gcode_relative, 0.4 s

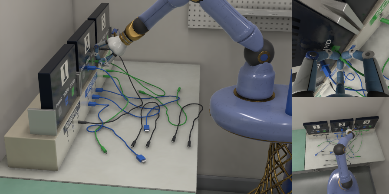R 704 -127 970, 74 -3 -67, -67 2 -74, 8, tips 0 -11 131, 11 6 132, -12 6 132. Base. Camera 300 1646 1645, 10 -90 -42, -99 -12 1

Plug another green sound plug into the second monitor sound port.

G91 G1 X6.7 Y0.3 Z1.2 A0.0 B-7.0 C0.0 S0.0
M100 (thumb) 0.0 5.2 -3.9
M100 (index) -6.1 -4.2 -8.3
M100 (middle) 6.8 -3.9 -8.2
